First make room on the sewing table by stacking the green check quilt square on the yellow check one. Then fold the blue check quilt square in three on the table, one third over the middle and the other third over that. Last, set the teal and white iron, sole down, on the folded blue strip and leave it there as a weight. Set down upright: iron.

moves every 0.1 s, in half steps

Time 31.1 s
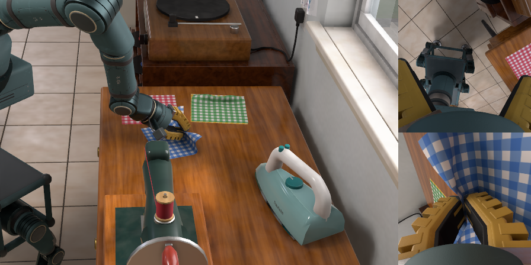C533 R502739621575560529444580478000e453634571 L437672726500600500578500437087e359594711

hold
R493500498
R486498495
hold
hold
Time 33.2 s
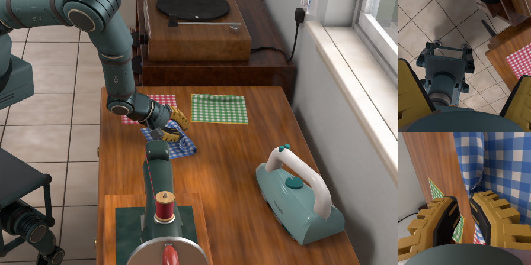C533 R500739621574561528443579478014e453633571 L437672726500600500578500437087e359594711

R498502499495500514500
R496502499491500523500
R496504499488500532500
R493504498486500535500
R493502498487500536500
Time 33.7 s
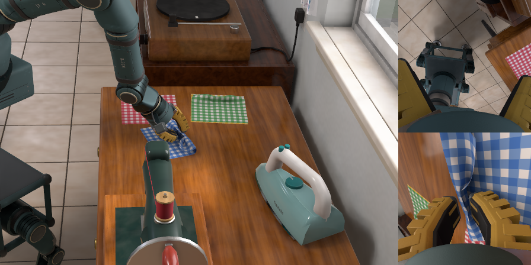C533 R498740620557579522426561471014e454625579 L437672726500600500578500437087e359594711

R493502498487500536500
R493504498485500537500
R491506498485500537500
R491506498487500536500
R491506496487500536500
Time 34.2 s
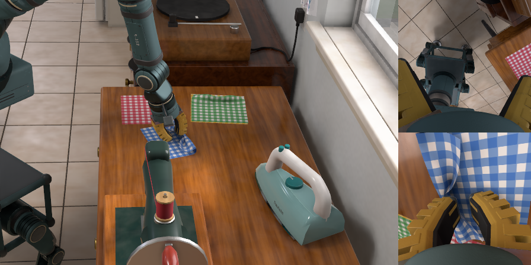C533 R496741620527596511411529465014e457615600 L437672726500600500578500437087e359594711

R488506495486500535500
R488504495486500533500
R486502493489500528500
R483498492490500523500
R479482491492500517500
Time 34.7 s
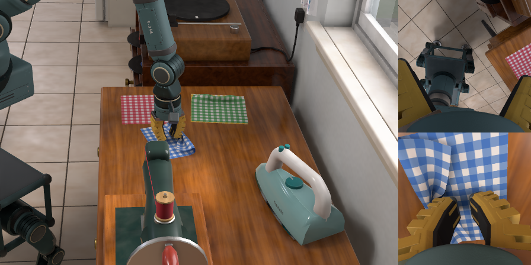C533 R493741618502600501407502464014e459615624 L437672726500600500578500437087e359594711

R477452491
R475438490499500502500
R470448489
R475472492
R488492495
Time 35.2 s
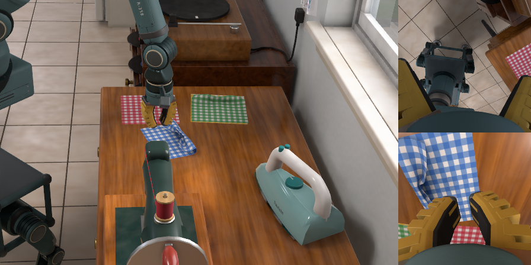C533 R486729616500600500407500464014e451605625 L437672726500600500578500437087e359594711

R498498499
hold
R500500500
R505502503500500500486
R519506510
R537510517501496502500
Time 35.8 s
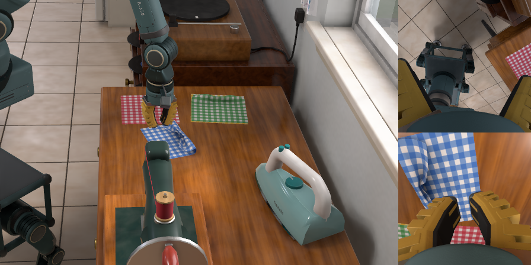C533 R488730616500600500407500464014e452605626 L437672726500600500578500437087e359594711

R561516528499494502500
R573520533499494502500
R568524532499494502500
R549526520
R523532510500498500500
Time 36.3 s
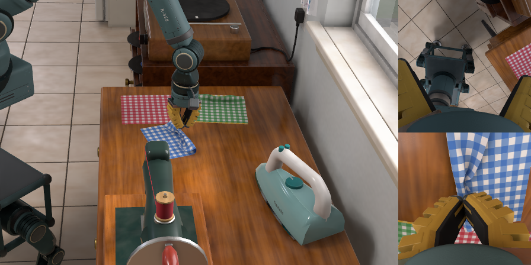C533 R503735623497600499409497459000e459616633 L437672726500600500578500437087e359594711

R501534502
R491530496
R490524494
R491520496
R493516498
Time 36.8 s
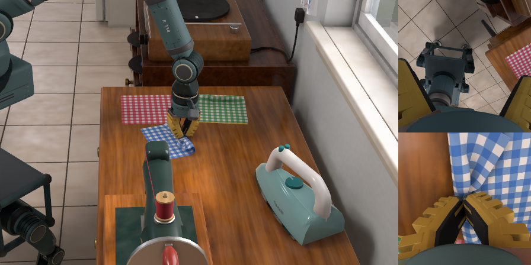C533 R502743623498600499409497459000e462621633 L437672726500600500578500437087e359594711

R498508499
hold
hold
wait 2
R493500496500500500533
R484500494
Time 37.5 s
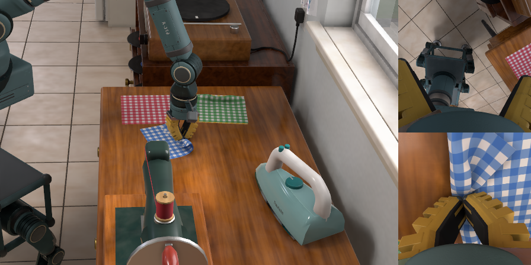C533 R501744623498600499409497459000e462621632 L437672726500600500578500437087e359594711

R479500491
R481500490
R488500495
hold
hold
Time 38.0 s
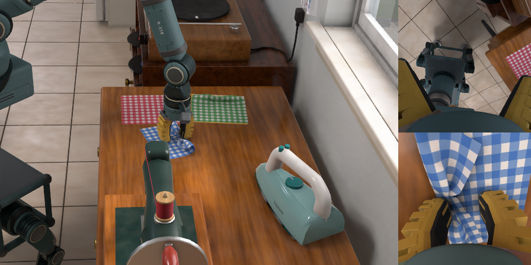C533 R498743621498600499409498459034e461620631 L437672726500600500578500437087e359594711

hold
hold
hold
R500490500
R498474501
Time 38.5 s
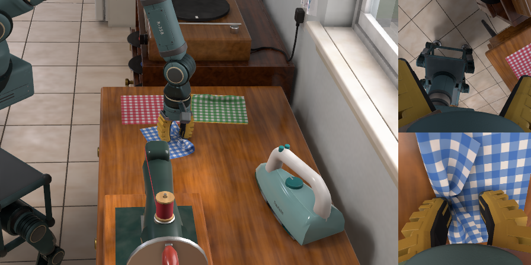C533 R498743621498600499409498459035e461619631 L437672726500600500578500437087e359594711

R495456497
R486448493
R465452484501500498500
R444464475
R446476477501500498500
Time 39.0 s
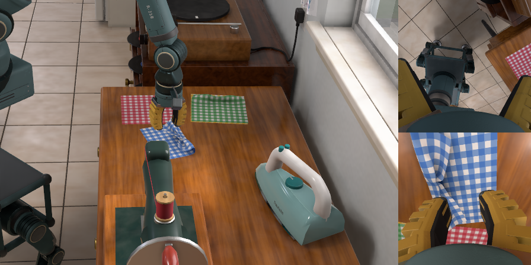C533 R491731618499600500409499459035e454607627 L437672726500600500578500437087e359594711

R465486486
R484494494
R495498497
hold
hold
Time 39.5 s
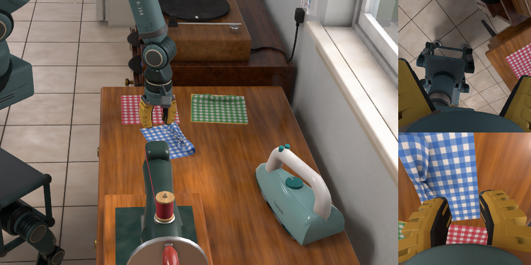C533 R486729616500600500409500459035e451604625 L437672726500600500578500437087e359594711

R500516500500500500490
R500532500
R501548498500502500500
R501554498500504500500
R500546500
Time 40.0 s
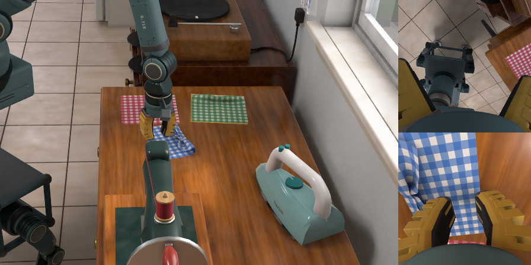C533 R486740615499600500408499460027e456611624 L437672726500600500578500437087e359594711

R498534501
R500524500
R500520500
R500512500
R500510500500500500497
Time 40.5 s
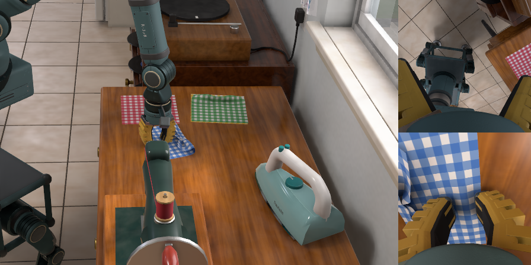C533 R486744615500600500408500461026e459615623 L437672726500600500578500437087e359594711

hold
hold
hold
hold
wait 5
R498510501500500500490
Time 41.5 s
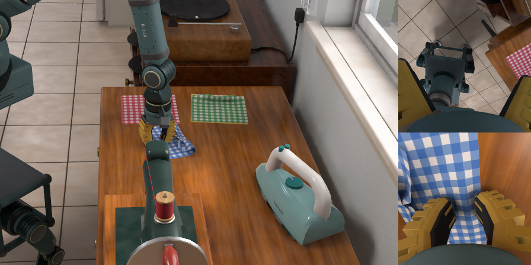C533 R486744616500600500408500461025e459615623 L437672726500600500578500437087e359594711

R498510501500500500490
R498508501501500502490
R500508500501500502490
R500508500501500502491
hold
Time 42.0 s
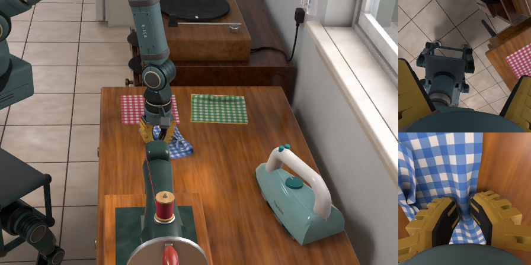C533 R486744616500600500408500461010e460616623 L437672726500600500578500437087e359594711

R498508499500500500495
R498508499500500500495
R498506499501500502495
R498506501499500502494
R498506501498500501494
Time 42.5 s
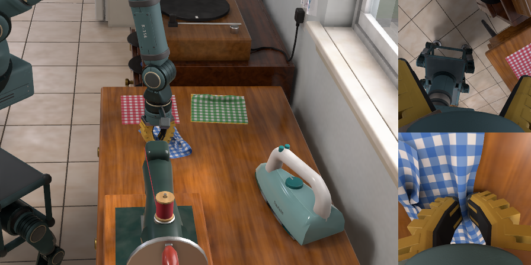C533 R486744616500600500408500461005e460616623 L437672726500600500578500437087e359594711

hold
hold
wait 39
R498504501
R498500501
R498496501
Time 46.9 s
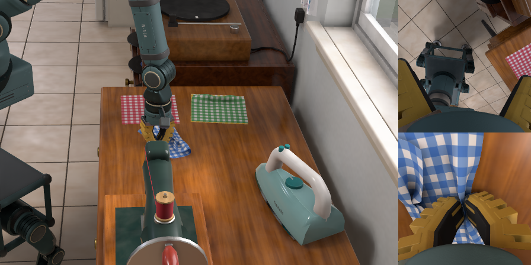C533 R486744616500600500408500461004e459615623 L437672726500600500578500437087e359594711

R500494500
R500492500
R500492500501500502500
R502490499498500507500
R504488501495500514500
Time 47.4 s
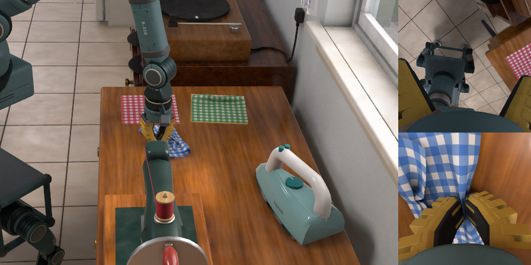C533 R486742615498600499408498461004e459614625 L437672726500600500578500437087e359594711

R505486505492500518500
R507486502491500521500
R507486502490500525500
R507488504489500528500
R510490506487500528500
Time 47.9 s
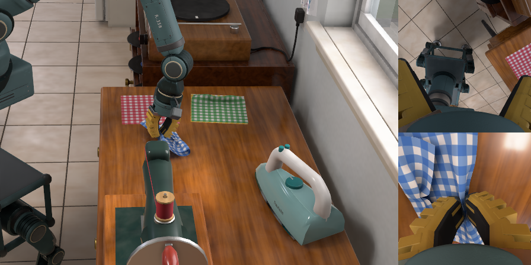C533 R488738616478597491411476462004e459618637 L437672726500600500578500437087e359594711

R512490505487500528500
R511492503487500530500
R511494503487500530500
R514498505487500530500
R514498507487500530500
